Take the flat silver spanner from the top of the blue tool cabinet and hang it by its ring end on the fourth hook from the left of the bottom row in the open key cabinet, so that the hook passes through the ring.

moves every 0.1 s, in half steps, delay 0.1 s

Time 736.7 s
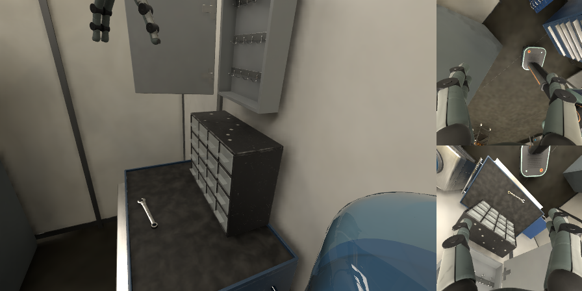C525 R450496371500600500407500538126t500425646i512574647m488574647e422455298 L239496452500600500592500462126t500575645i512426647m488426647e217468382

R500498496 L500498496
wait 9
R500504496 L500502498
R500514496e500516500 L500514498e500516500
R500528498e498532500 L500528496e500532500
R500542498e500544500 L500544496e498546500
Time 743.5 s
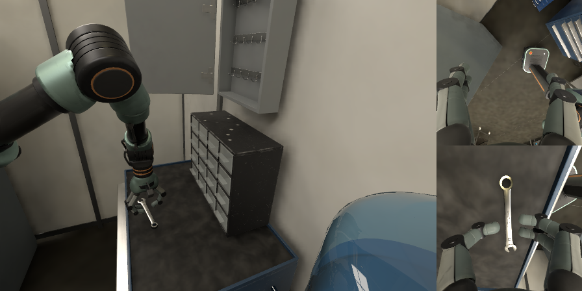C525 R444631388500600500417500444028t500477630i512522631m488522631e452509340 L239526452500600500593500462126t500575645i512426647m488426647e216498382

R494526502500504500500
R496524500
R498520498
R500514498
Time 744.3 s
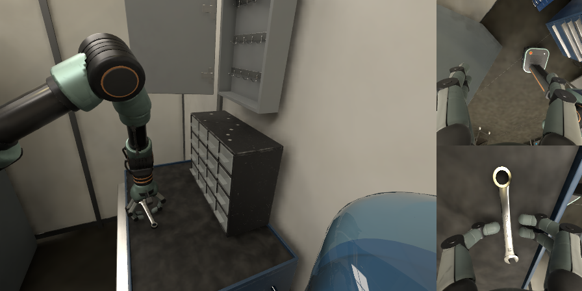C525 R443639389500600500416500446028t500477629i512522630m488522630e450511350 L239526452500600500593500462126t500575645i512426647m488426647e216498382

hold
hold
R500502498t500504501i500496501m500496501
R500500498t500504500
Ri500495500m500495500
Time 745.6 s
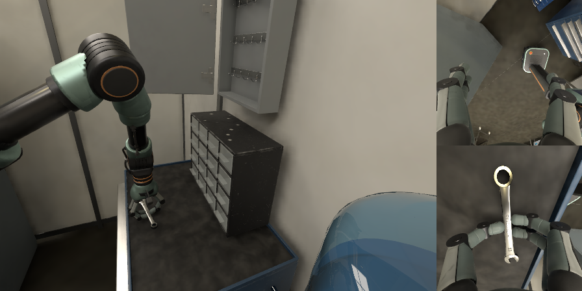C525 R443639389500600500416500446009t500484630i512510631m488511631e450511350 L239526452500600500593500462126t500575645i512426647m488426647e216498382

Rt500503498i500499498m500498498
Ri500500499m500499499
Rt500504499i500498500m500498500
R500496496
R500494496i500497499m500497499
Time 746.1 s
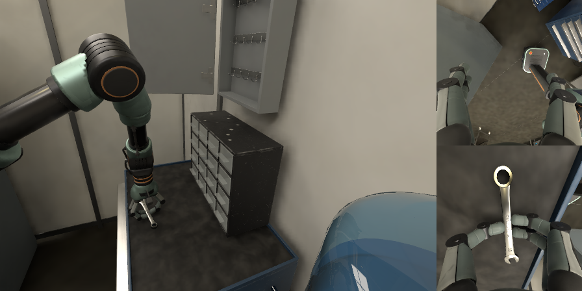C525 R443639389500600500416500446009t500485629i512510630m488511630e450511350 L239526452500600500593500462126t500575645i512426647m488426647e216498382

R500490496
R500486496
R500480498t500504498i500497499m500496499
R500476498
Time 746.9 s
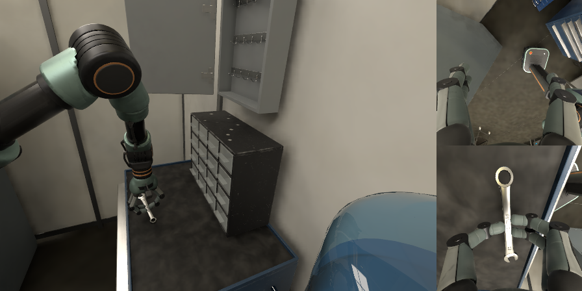C525 R443632389500600500416500447007t500485629i512510631m488510631e450508343 L239526452500600500593500462126t500575645i512426647m488426647e216498382

R500498498
hold
R500496498
R504478498500498498500
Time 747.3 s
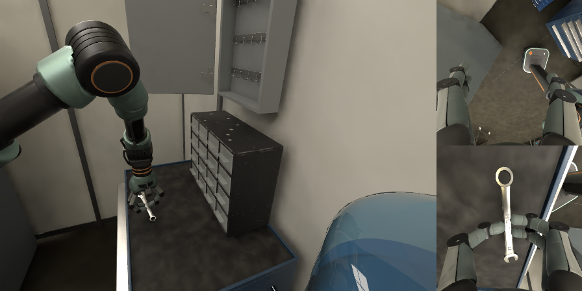C525 R443631389500600500416500446007t500485630i512510631m488510631e450508342 L239526452500600500592500462126t500575645i512426647m488426647e216498382

R508458499500494494500
R516438501499486488500
R524430502499478482500
R532422501498472478500
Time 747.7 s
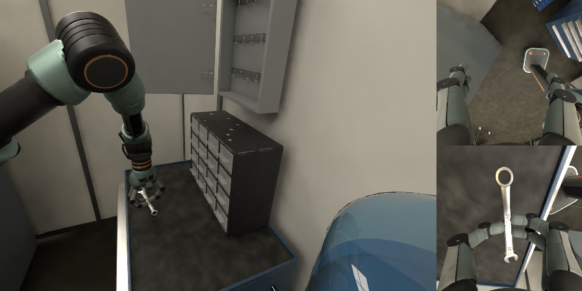C525 R445624389504600500418503443007t500485630i512510631m488510631e448504338 L239526452500600500593500462126t500575645i512426647m488426647e216498382

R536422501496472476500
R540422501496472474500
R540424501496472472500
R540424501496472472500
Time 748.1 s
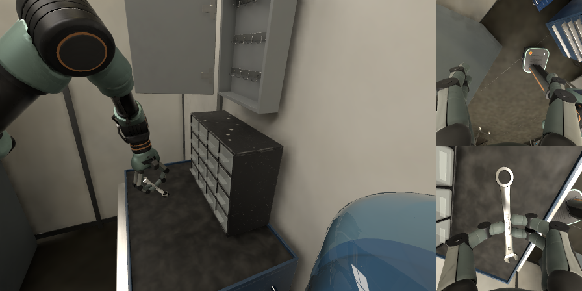C525 R452608390520598500432514428007t500486630i512510631m488510631e444497331 L239526452500600500593500462126t500575645i512426647m488426647e216498382

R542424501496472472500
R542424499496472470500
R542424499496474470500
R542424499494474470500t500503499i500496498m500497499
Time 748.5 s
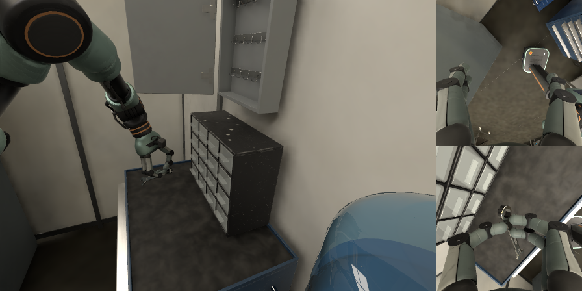C525 R461592390539592503452523415001t500489628i512507630m488507629e440492323 L239526452500600500593500462126t500575645i512426647m488426647e217498382

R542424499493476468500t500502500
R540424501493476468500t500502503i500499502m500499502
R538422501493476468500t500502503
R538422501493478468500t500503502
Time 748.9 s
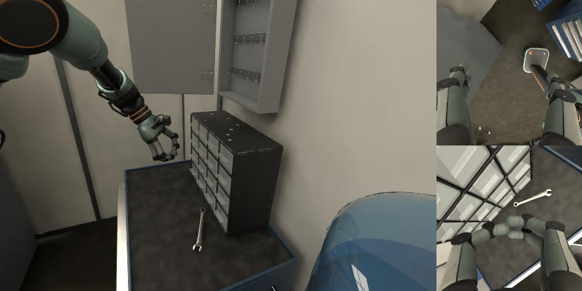C525 R470576391557582508474527407000t500492627i512504629m488504629e436490317 L239526452500600500592500462126t500575645i512426647m488426647e217498382

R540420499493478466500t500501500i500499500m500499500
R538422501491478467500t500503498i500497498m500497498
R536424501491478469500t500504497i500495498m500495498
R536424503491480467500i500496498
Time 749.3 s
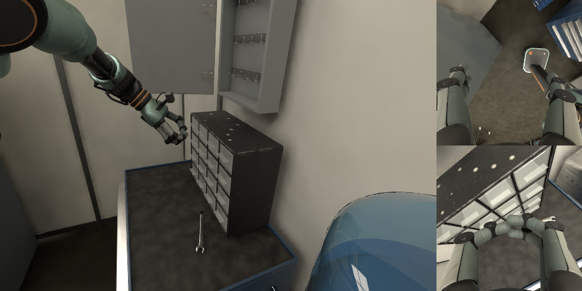C525 R479560391572568514495525403000t500494629i512504631m488504630e435490310 L239526452500600500593500462126t500575645i512426647m488426647e217498382

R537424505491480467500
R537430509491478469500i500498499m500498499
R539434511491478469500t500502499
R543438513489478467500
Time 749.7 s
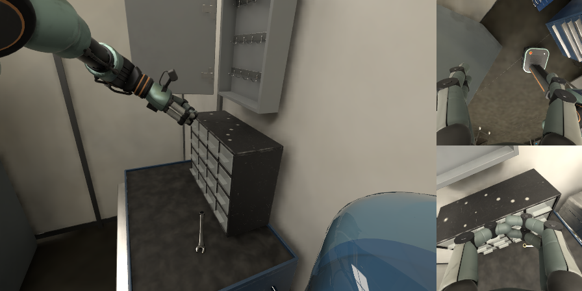C525 R486545393583552522515518403000t500495629i512503630m488502630e436492304 L239526452500600500593500462126t500575645i512426647m488426647e217498382

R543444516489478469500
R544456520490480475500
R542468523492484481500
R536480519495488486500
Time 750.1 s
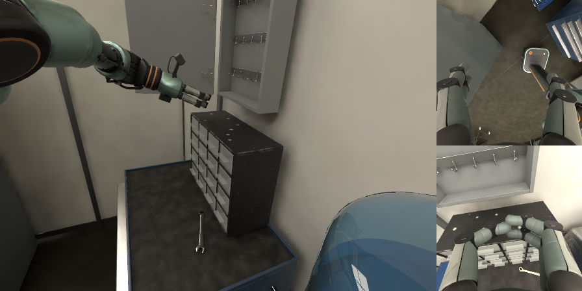C525 R495533397588536532532505405000t500494629i512503630m488503630e441499300 L239526452500600500593500462126t500575645i512426647m488426647e217498382

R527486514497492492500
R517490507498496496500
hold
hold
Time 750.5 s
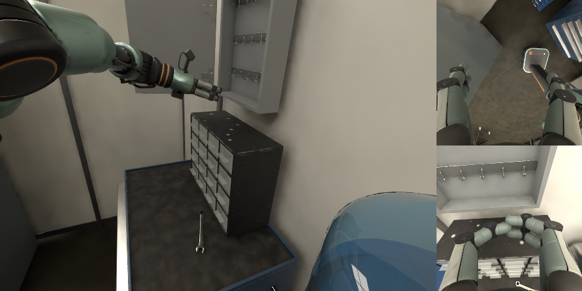C525 R502530401588531536538500407000t500494629i512503630m488503630e444501301 L239526452500600500593500462126t500575645i512426647m488426647e217498382

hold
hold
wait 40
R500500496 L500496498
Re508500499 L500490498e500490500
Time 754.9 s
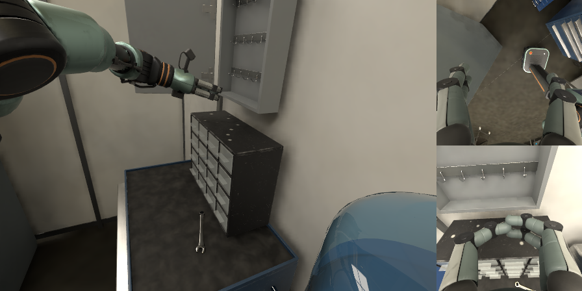C525 R502530401588531536538500407000t500494629i512503630m488503630e444501301 L239526452500600500593500462126t500575645i512426647m488426647e217498382

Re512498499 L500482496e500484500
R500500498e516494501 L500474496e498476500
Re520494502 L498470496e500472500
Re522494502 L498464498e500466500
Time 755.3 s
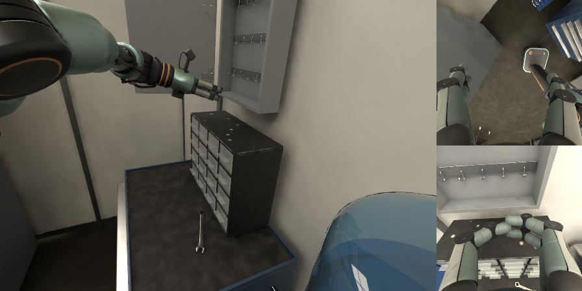C525 R502530401588531536538500408000t500494629i512503630m488503630e446501301 L239523452500600500592500462126t500575645i512426647m488426647e217495382

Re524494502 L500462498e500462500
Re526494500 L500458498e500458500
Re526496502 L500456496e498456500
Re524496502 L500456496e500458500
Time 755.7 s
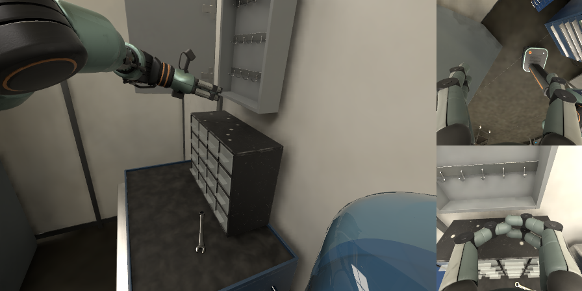C525 R502530401588531536538500408000t500494629i512503630m488503630e450499301 L239516452500600500593500462126t500575645i512426647m488426647e217487382

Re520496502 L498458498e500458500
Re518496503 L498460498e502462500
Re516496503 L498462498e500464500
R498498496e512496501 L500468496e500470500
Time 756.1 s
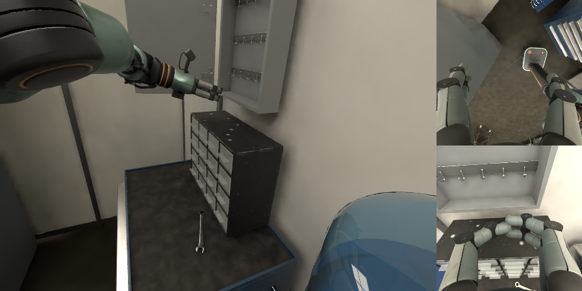C525 R502530401588531536538500408000t500494629i512503630m488503630e455499301 L239507452500600500592500462126t500575645i512426647m488426647e217478382

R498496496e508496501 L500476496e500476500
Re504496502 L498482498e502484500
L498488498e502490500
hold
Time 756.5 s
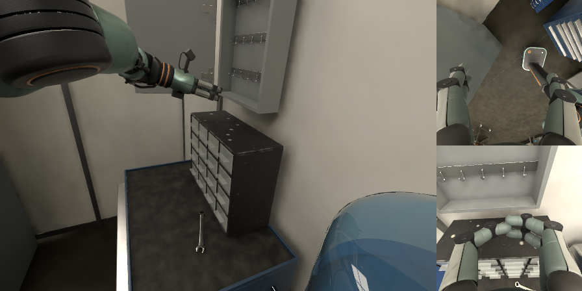C525 R502530401588531536538500408000t500494629i512503630m488503630e457498302 L239502452500600500593500462126t500575645i512426647m488426647e216473382

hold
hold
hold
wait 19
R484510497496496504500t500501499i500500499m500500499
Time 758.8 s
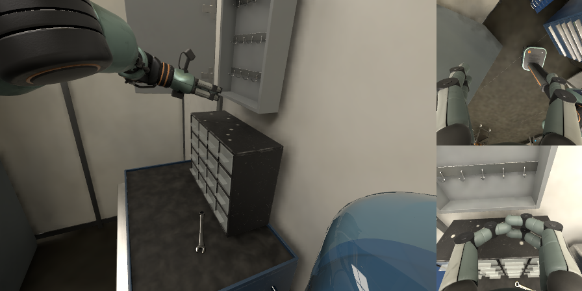C525 R502530401588531536538500407000t500494629i512503630m488503630e457498302 L239501452500600500593500462126t500575645i512426647m488426647e217473382

R466522497491492507500t500493500i500508500m500508500
R450534496483490511500t500486501i500513500m500513500
R441542495479488514500t500483503i500517501m500517501
R435550491475484516500t500488502i500514501m500514501
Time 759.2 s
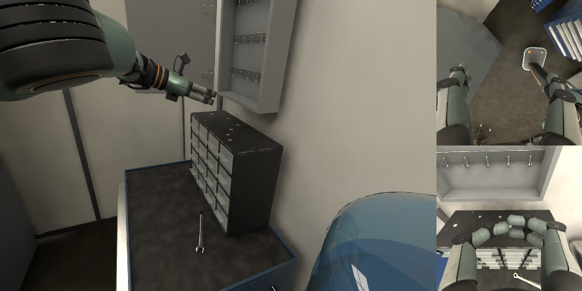C525 R496535401585538538542496409002t500489629i512508630m488508630e457499301 L239501452500600500593500462126t500575645i512426647m488426647e217473382

R431558490471482518500
R435562485469480519500t500498499i500504500
R443562485469480517500
R447564486469480519500
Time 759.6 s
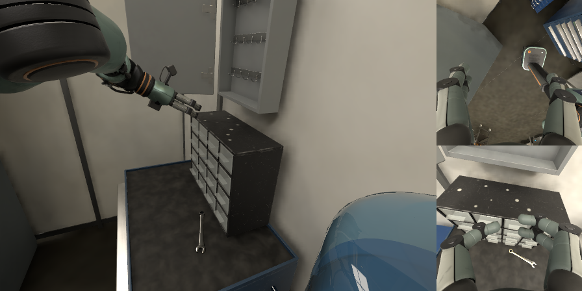C525 R482546399575554538554484417027t500477631i512521631m488521631e457498301 L239501452500600500593500462126t500575645i512426647m488426647e217473382

R455564486469480519500
R461566487471480518500
R467568489474478520500
R479572490474478520500
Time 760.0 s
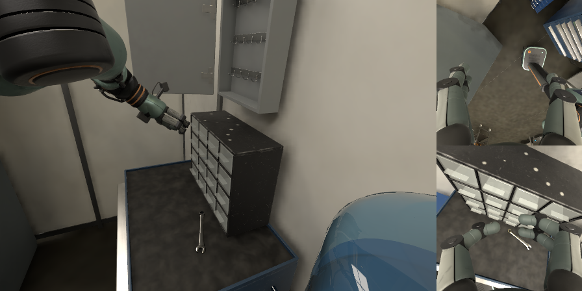C525 R472560397562570535567476430028t500477630i512522631m488522631e458499303 L239501452500600500593500462126t500575645i512426647m488426647e217473382

R487576491474478522500
R499578490474478520500
R505582490476476520500
R513586487478476520500
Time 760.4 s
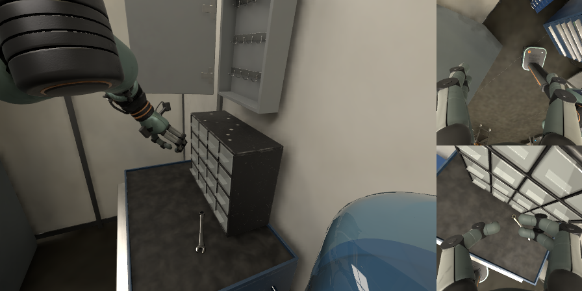C525 R469577395545584529581475447028t500477630i512522631m488522631e459502305 L239501452500600500593500462126t500575645i512426647m488426647e217473382

R521590482478476520500
R526594476477474518500
R527590468477472516500
R527590458477472516500
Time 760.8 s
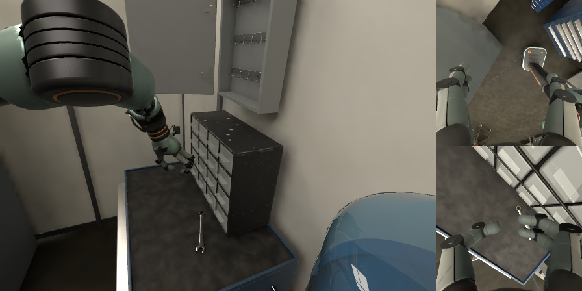C525 R473596392529594521592479466028t500477630i512522631m488522631e461505309 L239501452500600500593500462126t500575645i512426647m488426647e217473382

R526588450479470516500
R527586442479470514500
R529580435479472514500
R533570435483476513500
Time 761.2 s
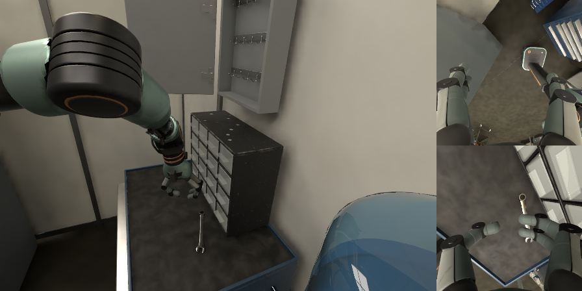C525 R478615383515598510598487488028t500477630i512522631m488522631e463510313 L239501452500600500593500462126t500575645i512426647m488426647e217473382

R535556441487482511500
R536542451491488507500
R533526465494492502500
R524514478
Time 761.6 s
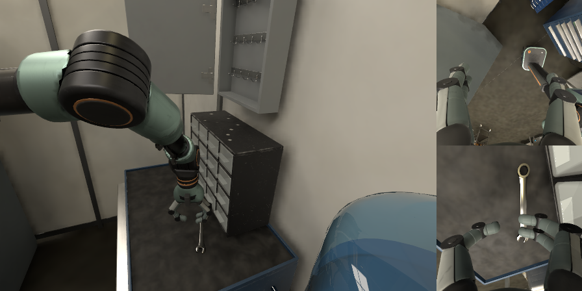C525 R485628371506600502600494503028t500477630i512522631m488522631e464513316 L239501452500600500592500462126t500575645i512426647m488426647e217473382

R517506487
hold
R502498496
hold
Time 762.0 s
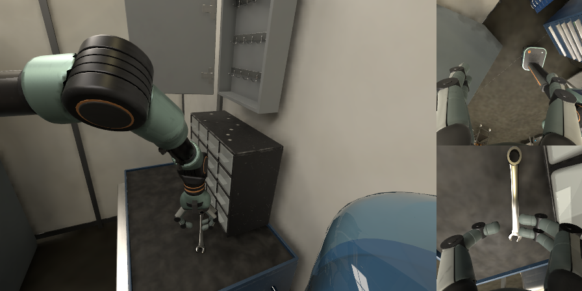C525 R489630368505600501600495505028t500477630i512522631m488522631e464514317 L239501452500600500593500462126t500575645i512426647m488426647e217473382

hold
R499504490
R501510482500500502500
R502518470
R507522463500500502500
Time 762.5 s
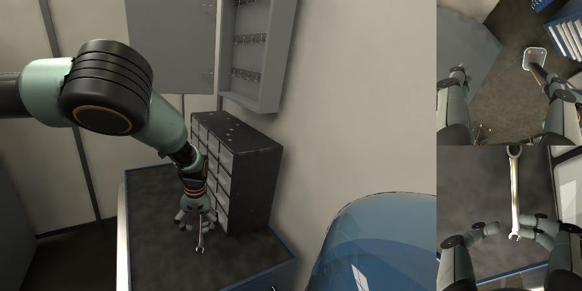C525 R489632366505600501600495504028t500477630i512522631m488522631e464515315 L239501452500600500593500462126t500575645i512426647m488426647e217473382

R513520463
R518516470
R517514483500500500500
R513514493
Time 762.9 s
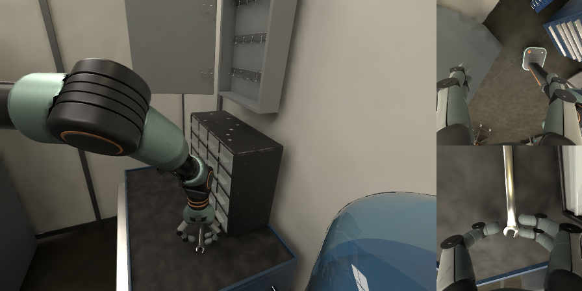C525 R492636359504600501600496505028t500477630i512522631m488522631e464520309 L239501452500600500593500462126t500575645i512426647m488426647e217473382

R508512497
R502510500
R498506498
R498502498500500500500
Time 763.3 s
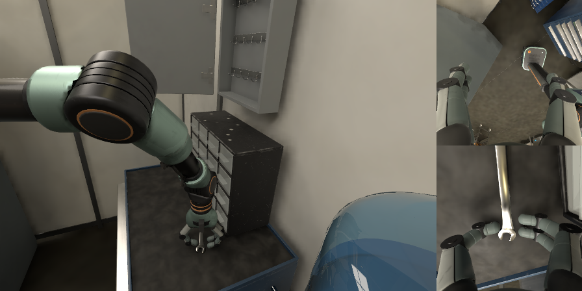C525 R494639359504600500600496505028t500477629i512522631m488522631e465518316 L239501452500600500593500462126t500575645i512426647m488426647e217473382

R498502496
hold
hold
Rt500505501i500496500m500495500
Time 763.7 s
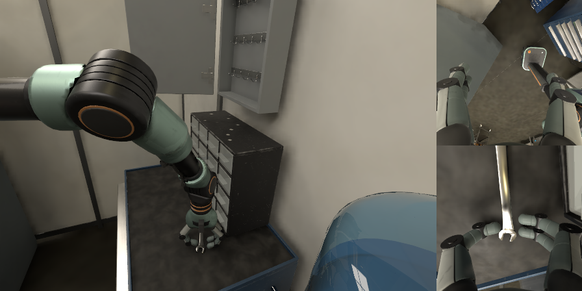C525 R494639359503600500600497504027t500478629i512522631m488522631e465518317 L239501452500600500593500462126t500575645i512426647m488426647e217473382

Rt500506501i500495500
Ri500495500m500495500
Ri500495500m500495500
Rt500497500i500495500m500498500
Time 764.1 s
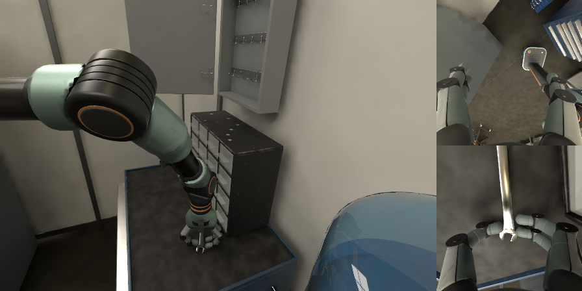C525 R494639359503600500600497504018t500483629i512517631m488518631e465518317 L239501452500600500593500462126t500575645i512426647m488426647e217473382

Ri500495500m500500499
Ri500495500
Ri500495500m500501500
Ri500495500
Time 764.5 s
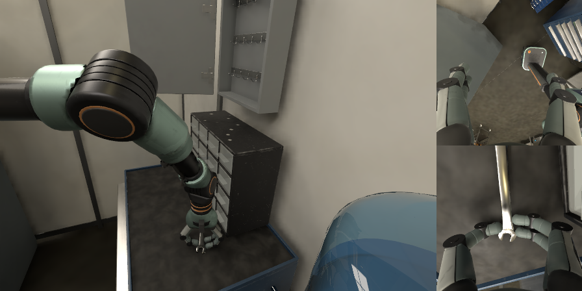C525 R494639359504600500600496504016t500481628i512511631m488517630e465518318 L239501452500600500593500462126t500575645i512426647m488426647e217473382

Rt500500501i500499500
Rt500502500i500499499m500498499
Rt500504499m500497499
hold
R498498498i500497499
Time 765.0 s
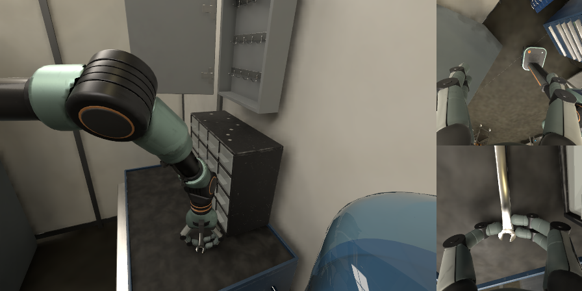C525 R494639359504600500600496504015t500482628i512511630m488516630e465518317 L239501452500600500593500462126t500575645i512426647m488426647e217473382

R496494496500498500500
R490492497500496500500t500503500
R480492498500492500500m500498500
R468492505500488500500i500496498
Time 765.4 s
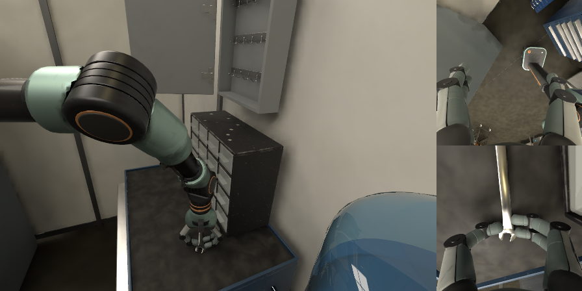C525 R493638359503600500600497506014t500482629i512511631m488515630e465519315 L239501452500600500592500462126t500575645i512426647m488426647e217473382

R459494509500484500500t500504498
R455496512500484500500m500497499
R457498510500484500500
R466502507500488500500
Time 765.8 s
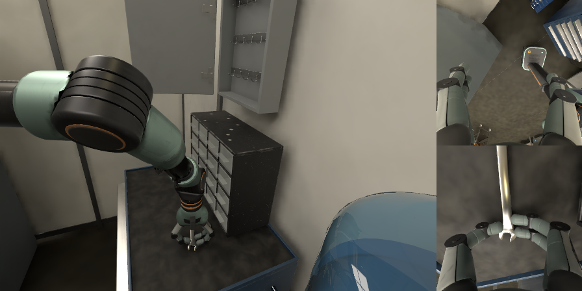C525 R486638360503600500599497516013t500483629i512511631m488515630e464520311 L239501452500600500593500462126t500575645i512426647m488426647e217473382

R480504502502492500500
R490502499
hold
R498500498
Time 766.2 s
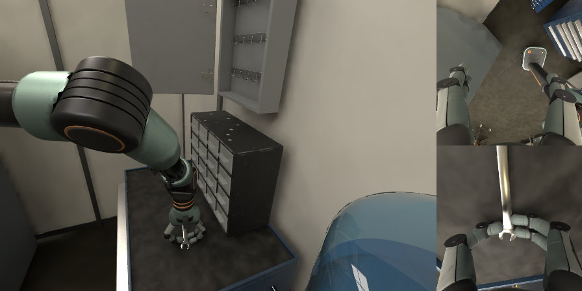C525 R481638362504600501597496522013t500483629i512511631m488515630e464520310 L239501452500600500593500462126t500575645i512426647m488426647e217473382

hold
hold
hold
Rt500503499i500497499m500498500
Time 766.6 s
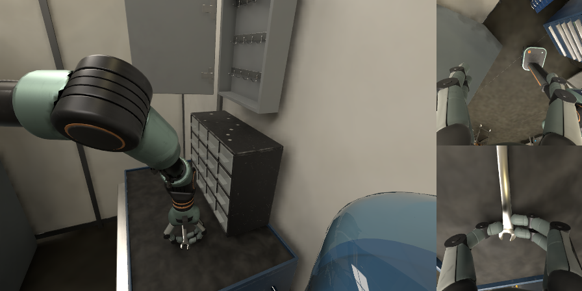C525 R481639362504600501598496522013t500483629i512511631m488515630e464520311 L239501452500600500593500462126t500575645i512426647m488426647e217473382

Rt500501500i500499500m500499500
Rt500499500i500501500m500501500
Rt500498500i500502500m500502500
Rt500496500i500504500m500504500
Rt500495500i500505500m500505500
Rt500494501i500510500m500505500
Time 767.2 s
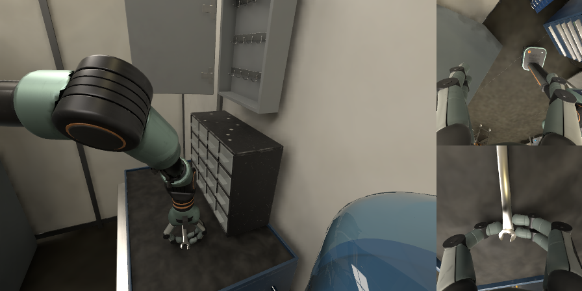C525 R481639362503600501598496522018t500480629i512513631m488518631e464520311 L239501452500600500593500462126t500575645i512426647m488426647e217473382

Rt500494501
Ri500506500
hold
hold
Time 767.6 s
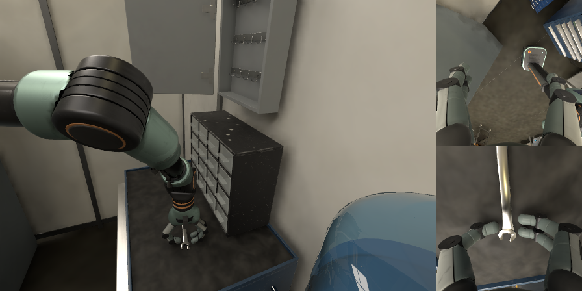C525 R481639362503600501598496522030t500475629i512522631m488522631e464520311 L239501452500600500593500462126t500575645i512426647m488426647e217473382

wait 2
R500496498
R500492498t500500501
R498488502t500501500
R497486508500500500500t500503500
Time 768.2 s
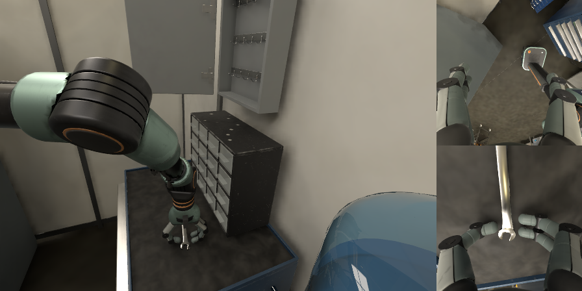C525 R481638362503600501598496522031t500474630i512522631m488522631e464520310 L239501452500600500592500462126t500575645i512426647m488426647e217473382

R494484523498500502500
R489486539498502504500
R486490553
R486494555500502502500
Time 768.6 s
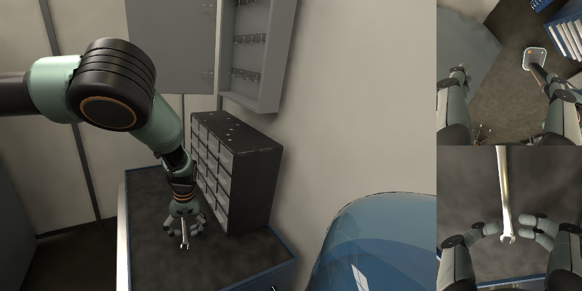C525 R480635368502600500598498521028t500477630i512522631m488522631e464515319 L239501452500600500593500462126t500575645i512426647m488426647e217473382

R489496543500500502500
R492498527500500502500
R495498512500500502500
R496498504
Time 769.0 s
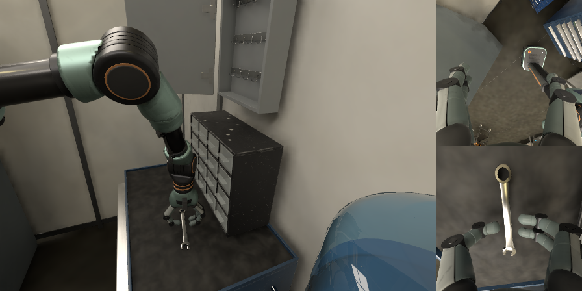C525 R478635376501600500598500521028t500477630i512522631m488522631e463509336 L239501452500600500593500462126t500575645i512426647m488426647e217473382

hold
hold
hold
R500504498
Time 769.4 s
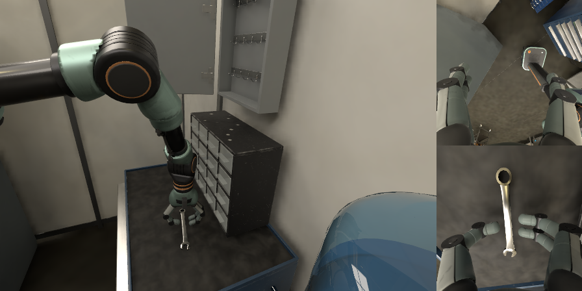C525 R478635377500600500598500521028t500477630i512522631m488522631e462509338 L239501452500600500593500462126t500575645i512426647m488426647e217473382

R500512498500498500500
R498516498
R498514498500498500500
R500510498
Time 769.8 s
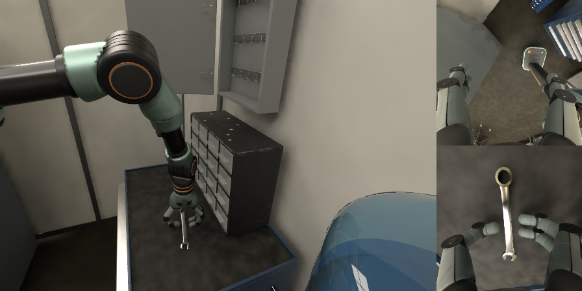C525 R478638377500600500598500522028t500477630i512522631m488522631e462510341 L239501452500600500593500462126t500575645i512426647m488426647e217473382

R500506498
R498502498502500500500
hold
hold
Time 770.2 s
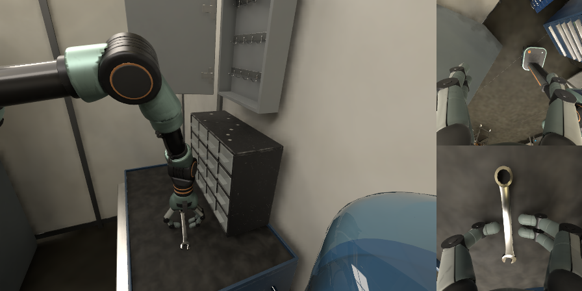C525 R478639377500600500598500522027t500477629i512522630m488522630e462511342 L239501452500600500593500462126t500575645i512426647m488426647e217473382

Rt500503500i500496500m500496500
Rt500504500i500495500m500495500
hold
Rt500503500i500495500m500495500
Rt500503500i500495500m500496500
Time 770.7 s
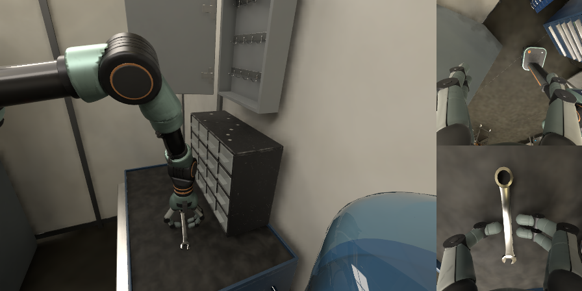C525 R478639377500600500597500522020t500480629i512518630m488518630e462511342 L239501452500600500593500462126t500575645i512426647m488426647e217473382

Rm500496500
Rt500503500i500496500m500496500
Rt500503501i500496501m500496501
Rt500504501i500496501m500496501
